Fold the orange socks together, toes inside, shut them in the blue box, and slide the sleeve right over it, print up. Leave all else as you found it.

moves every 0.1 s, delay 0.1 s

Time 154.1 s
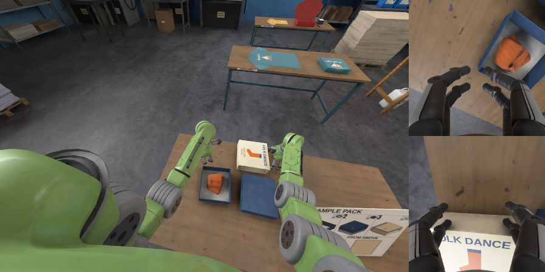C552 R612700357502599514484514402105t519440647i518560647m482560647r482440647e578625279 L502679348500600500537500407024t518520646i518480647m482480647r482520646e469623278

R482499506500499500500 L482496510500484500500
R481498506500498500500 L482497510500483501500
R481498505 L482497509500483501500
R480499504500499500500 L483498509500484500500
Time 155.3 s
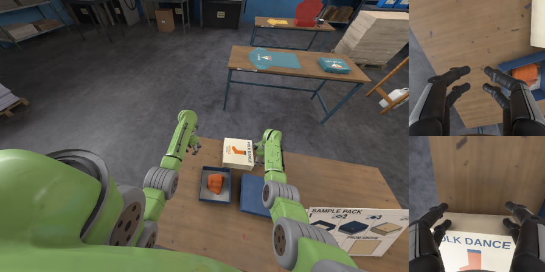C552 R588701364502599513488513402105t519440647i518560647m482560647r482440647e567626280 L482678361501600492591496459024t518520646i518480647m482480647r482520646e465618289

R480499502 L487499509497483501500
R480499502500499500500 L487499509497483501500
R481499502 L487499509498483501500
R481499502 L488500509498483500500
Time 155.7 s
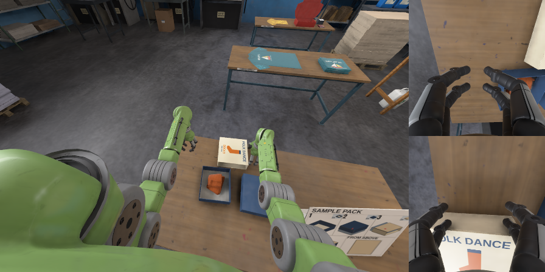C552 R579701365502599513488514402105t519440647i518560647m482560647r482440647e564627280 L476678366502599488599496484024t518520646i518480647m482480647r482520646e464615295

R481499501 L488500509497483500500
R481499501 L489500509497483501500
R481499501 L490500509498483501500
R481499500 L490500509498483501500
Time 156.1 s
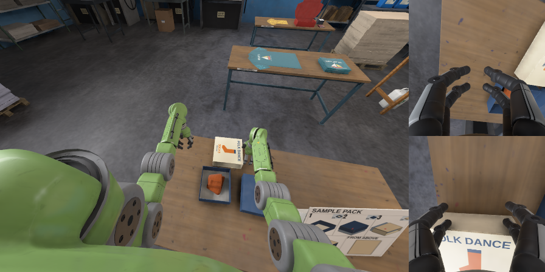C552 R571701366502599513488513402105t519440647i518560647m482560647r482440647e560627281 L471679370505599484599496510024t518520646i518480647m482480647r482520646e462611301

R482500500 L491500509497483500500
R483500500 L492500508498484500500
R484499500 L493500506498486501500
R488499500e497498502 L495500504499490501500e497499509
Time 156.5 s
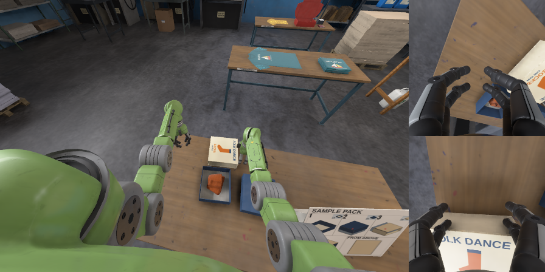C552 R564701367502599513488513402105t519440647i518560647m482560647r482440647e557627281 L467679374509598482594497534024t518520646i518480647m482480647r482520646e460608307

R493499500 L497499502499493500500
R496499499 L499499500
hold
hold
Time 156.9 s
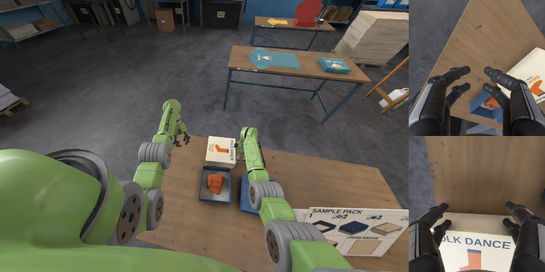C552 R561700367502599513489513402105t519440647i518560647m482560647r482440647e556627281 L466679375511598481591498542024t518520646i518480647m482480647r482520646e459607309

hold
hold
R501499498
R502499498 L501499499
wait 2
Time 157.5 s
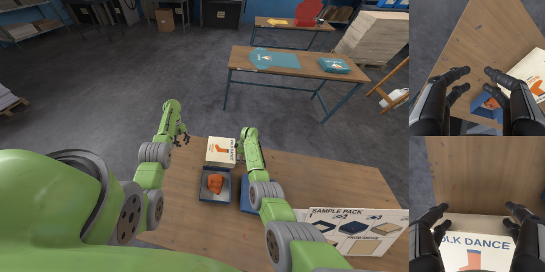C552 R561700367502599513489513402105t519440647i518560647m482560647r482440647e556627281 L466679375511598481591498542024t518520646i518480647m482480647r482520646e459607309

hold
R499500499
R498500499
R496499499
R494498499
R493499499500499500500
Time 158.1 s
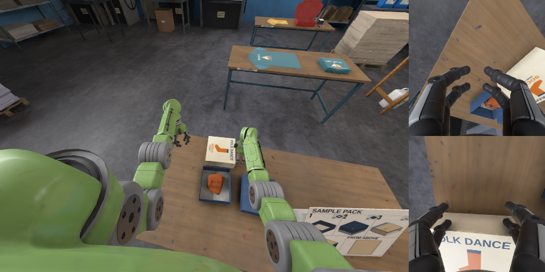C552 R560701367502599513488513402105t519440647i518560647m482560647r482440647e555627281 L466679375511598481591498542024t518520646i518480647m482480647r482520646e459607309

R493499499
R493499499
R494499500
R496499500
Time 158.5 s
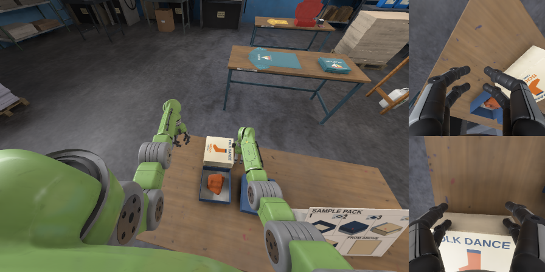C552 R557701367502599513489513401105t519440647i518560647m482560647r482440647e554627281 L466679375511598481591498542024t518520646i518480647m482480647r482520646e459607309

R497499499500499500500
hold
hold
L501498498
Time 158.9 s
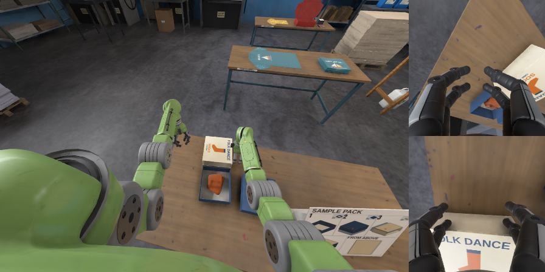C552 R555701367502599513490513401105t519440647i518560647m482560647r482440647e553627282 L466679375511598481591498542024t518520646i518480647m482480647r482520646e459607309

hold
hold
R505495498t500498500i500503500m500503500r500497500
R510489496501501501500t500492500i500508500m500508500r500491500
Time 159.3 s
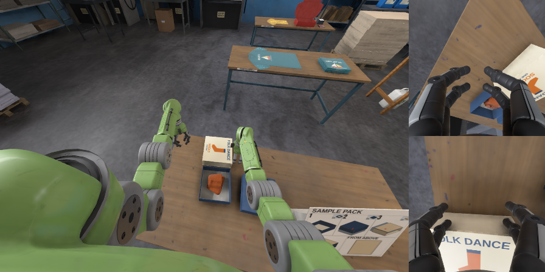C552 R555701367502599513490513401105t519440647i518560647m482560647r482440647e553627282 L466679375511598481591498542024t518520646i518480647m482480647r482520646e459607309

R513481492500505501500t500489500i500513500m500513500r500486500
R513474488499509501500t500492501m500511500
R511467482498513502500t500495500r500495500
R508465477497516503500t500497500
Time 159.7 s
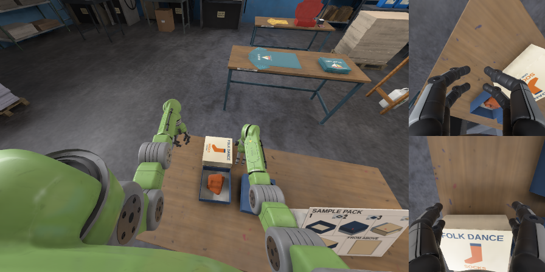C552 R561691364501599513481513403126t519428647i518573646m482574647r482426646e555628278 L466679375511598481591498542024t518520646i518480647m482480647r482520646e459607309

R507472474497518502500
R507482474497518502500
R508490475497517502500
R508494475497518501500
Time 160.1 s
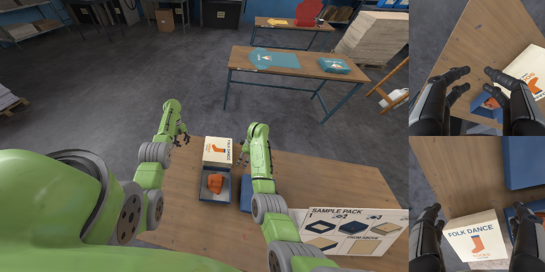C552 R564681354500599510456509411126t519426647i518574647m482574647r482426647e556630271 L466679375511598481591498542024t518520646i518480647m482480647r482520646e459607310

R508496475498518501500
R508497474498518501500
R509497474498518501500
R509497473498517501500
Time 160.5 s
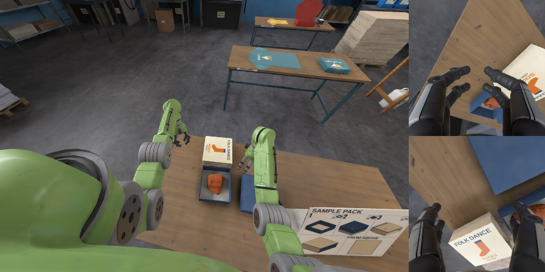C552 R567679343501600508434506425126t519426647i518574647m482574647r482426647e557633263 L466679375511598481591498542024t518520646i518480647m482480647r482520646e459607310

R508497473498517501500
R508498474498518500500
R508499474498518501500
R508498474498517501500
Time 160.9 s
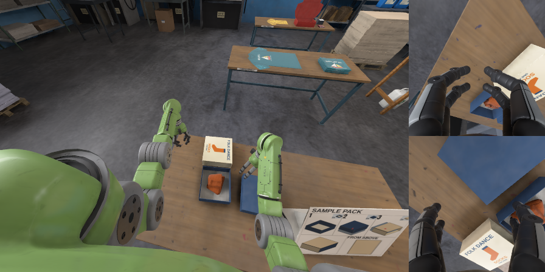C552 R571678332501600506416504445126t519426647i518574647m482574647r482426647e557635255 L466679375511598481591498542024t518520646i518480647m482480647r482520646e459607310

R508499474498517501500
R508499475498517501500
R507500476498517501500
R506500476498518501500
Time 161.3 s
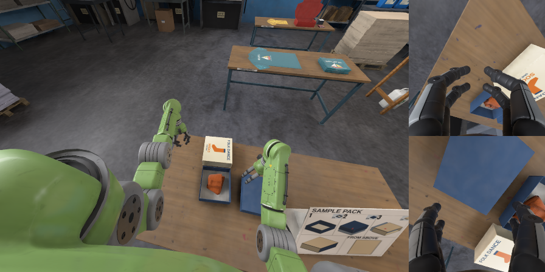C552 R574678321501600503405502469126t519426647i518574647m482574647r482426647e557637247 L466679375511598481591498542024t518520646i518480647m482480647r482520646e459607310

R506500477498518501500
R507501478499517500500
R506504478499517500500
R506507479499517500500
